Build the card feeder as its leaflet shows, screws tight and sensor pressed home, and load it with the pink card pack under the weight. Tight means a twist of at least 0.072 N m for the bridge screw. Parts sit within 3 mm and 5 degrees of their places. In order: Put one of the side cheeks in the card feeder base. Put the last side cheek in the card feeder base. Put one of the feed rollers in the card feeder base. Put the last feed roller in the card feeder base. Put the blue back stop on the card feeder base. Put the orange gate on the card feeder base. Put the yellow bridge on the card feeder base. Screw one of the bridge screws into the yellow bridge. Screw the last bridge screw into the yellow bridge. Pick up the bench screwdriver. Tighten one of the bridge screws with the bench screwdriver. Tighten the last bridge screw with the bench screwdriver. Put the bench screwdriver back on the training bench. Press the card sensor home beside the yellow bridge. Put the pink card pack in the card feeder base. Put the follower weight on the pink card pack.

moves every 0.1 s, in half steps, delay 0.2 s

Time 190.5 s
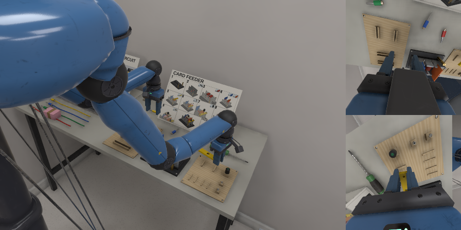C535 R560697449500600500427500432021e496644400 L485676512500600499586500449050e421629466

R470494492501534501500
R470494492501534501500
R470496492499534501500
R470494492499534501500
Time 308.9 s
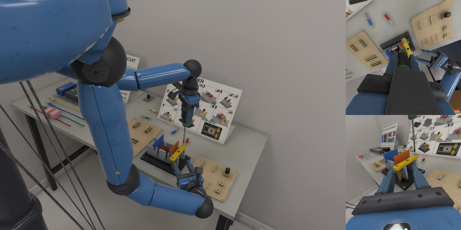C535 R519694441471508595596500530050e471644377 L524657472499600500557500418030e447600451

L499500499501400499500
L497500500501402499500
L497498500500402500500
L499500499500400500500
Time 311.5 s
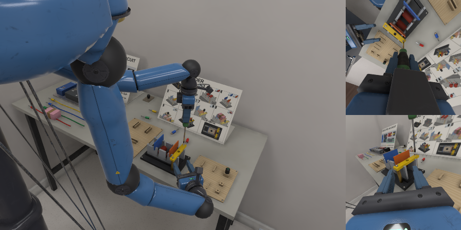C535 R519694441471508595596500530050e471644377 L523657472501600500501500600030e446601451

L499508499
L499506501500504500500
L499506501500520500500
L499506501500542500500
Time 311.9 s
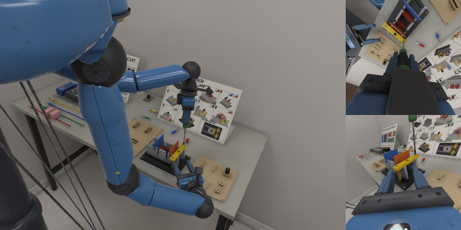C535 R519694441471508595596500530050e471644377 L523658471501600500502500600030e446601451

L499508501500570500500
L500508503500590500500
L500506503500598500500
L499506501500600500500
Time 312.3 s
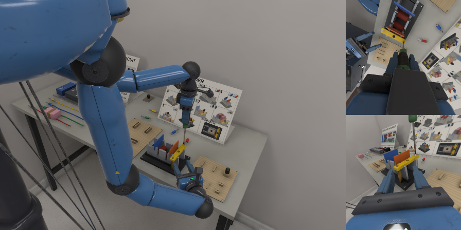C535 R519694441471508595596500530050e471644377 L523659472501600500541500591030e446601451

L500506500500602500500
L501506501501600501500
L501506501501600501500
L499506501500602500500
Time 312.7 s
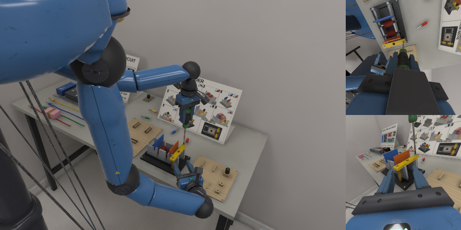C535 R519694441471508595596500530050e472644377 L523659472501600500592500539030e447600451

L500506503500602500500
L501506501500600500500
L501506501500600500500
L500506500500600500500
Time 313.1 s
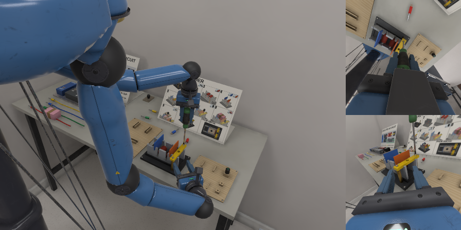C535 R519694441471508595596500530050e471644377 L524659472500600499593500464030e447600451

L500506500500600500500
L500506500500600500500
L500506500500602500500
L500506500501602499500
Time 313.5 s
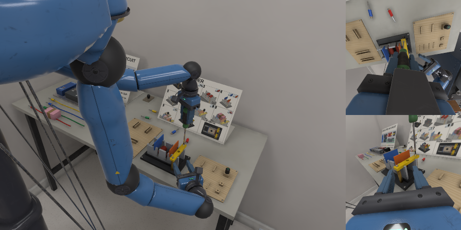C535 R519694441471508595596500530050e471644377 L524659472500600499543499410030e447599451

L499506499501600499500
L499506499500600500500
L500506500501602501500
L499506499500602500500
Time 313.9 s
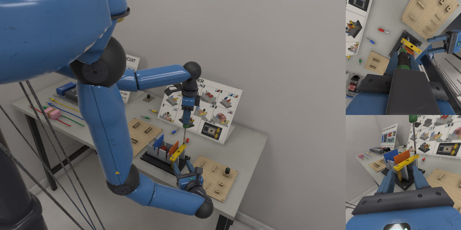C535 R519694441471508595596500530050e471644377 L524659472500600500469500405030e447600451

L497506500500600500500
L497506500500600500500
L499506499500600500500
L499506499500600500500
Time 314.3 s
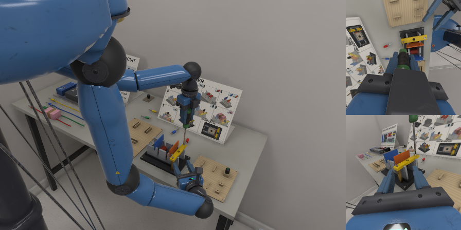C535 R519694441471508595596500530050e471644377 L524659471500600500412500452030e447600451

L499506499500600500500
L497506500500602500500
L497506500500602500500
L499506501500598500500
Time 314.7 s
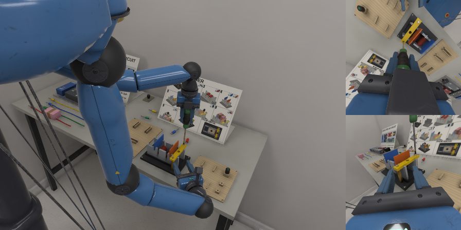C535 R519694441471508595596500530050e471644377 L524659471500600500403500526030e447600451

L499506501500580500500
L499506501500556500500
L499506501500530500500
L500506500500510500500
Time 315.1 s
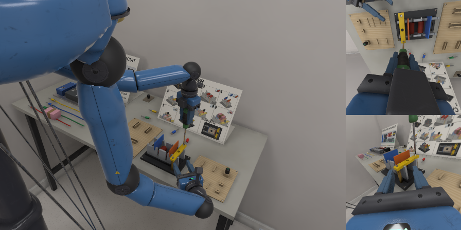C535 R519694441471508595596500530050e471644377 L524659471500600500439500579030e447601451

hold
hold
L499500501
L499496501
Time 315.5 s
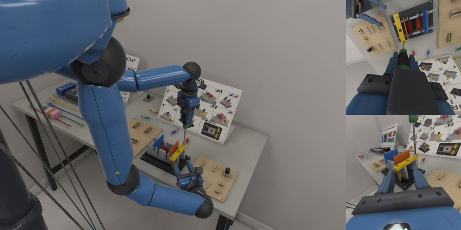C535 R519694441471508595596500530050e471644377 L524659471500600500446500584030e447600451

L500494500
L499494499500496500500
L499494499500478500500
L499498499500456500500
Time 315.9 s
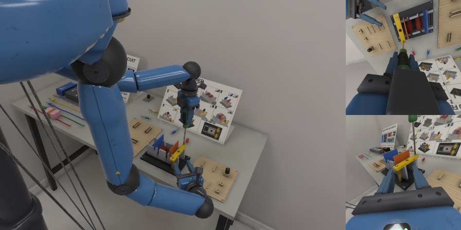C535 R520694441471508595596500530050e471644377 L524658471500600500446500584030e446601451

L500498500500428500500
L501500499500406500500
L503498500500398500500
L501498499500396500500
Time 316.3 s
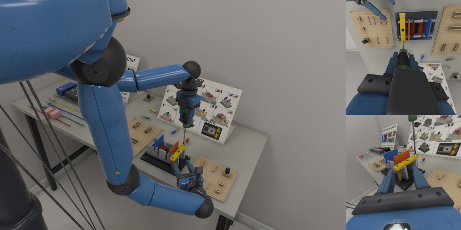C535 R519694441471508595596500530050e471644376 L524658471500600500416500554030e446601451

L500498500500396500500
L500500500500396500500
L501498501500396500500
L500498500500394500500
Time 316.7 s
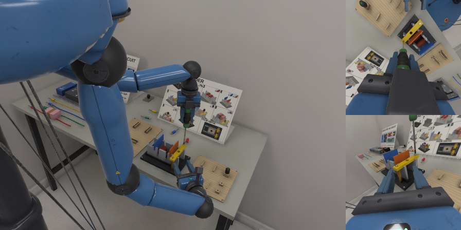C535 R519694441471508595596500530050e471644377 L524658471500600500402500479030e447601451

L500500500500394500500
L500500500500396500500
L501498501500396500500
L499498501500396500500
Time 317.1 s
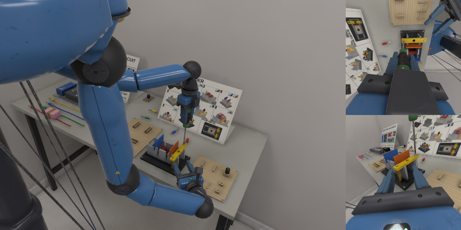C535 R519694441471508595596500530050e471644377 L524658472500600500448500415030e447600451

L499498501500396500500
L499498501500396500500
L499498501500396500500
L499500501500396500500
